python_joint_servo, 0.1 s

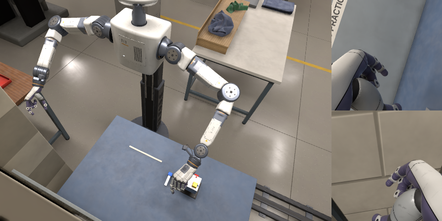R joints 3 76 -27 100 52 -12 71, 549 -403 198, 36 57 -74, 90 -43 11, 37, tips 14 11 124, 15 82 125, 6 43 74, -10 40 66, -21 39 60. L joints 23 75 -50 84 -14 4 57, 581 507 160, 53 23 -81, -74 58 -33, 37, tips 15 -11 124, 15 -82 125, 6 -43 74, -10 -40 66, -22 -39 59. Torso joints 910. Base. Camera 899 510 1224, -55 -20 -81, -43 90 6
right.servo_j([0.048, 1.324, -0.475, 1.753, 0.916, -0.207, 1.241])
right.gripper.move(0.037)
right.move_thumb(0.014, 0.011, 0.124)
right.move_index(0.015, 0.082, 0.125)
right.move_middle(0.006, 0.043, 0.074)
right.move_ring(-0.010, 0.040, 0.066)
right.move_little(-0.021, 0.039, 0.060)
left.servo_j([0.396, 1.310, -0.869, 1.475, -0.251, 0.067, 0.997])
left.gripper.move(0.037)
left.move_thumb(0.015, -0.011, 0.124)
left.move_index(0.015, -0.082, 0.125)
left.move_middle(0.006, -0.043, 0.074)
left.move_ring(-0.010, -0.040, 0.066)
left.move_little(-0.022, -0.039, 0.059)
torso.move(0.910)
base.move(0.000, 0.000, 0.000)

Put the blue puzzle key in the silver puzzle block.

right.move_thumb(0.015, 0.011, 0.124)
right.move_index(0.015, 0.083, 0.125)
right.move_middle(0.006, 0.044, 0.074)
left.servo_j([0.323, 1.266, -0.799, 1.544, -0.165, -0.109, 1.078])
left.move_thumb(0.015, -0.010, 0.124)
left.move_ring(-0.010, -0.040, 0.065)
left.move_little(-0.021, -0.039, 0.059)
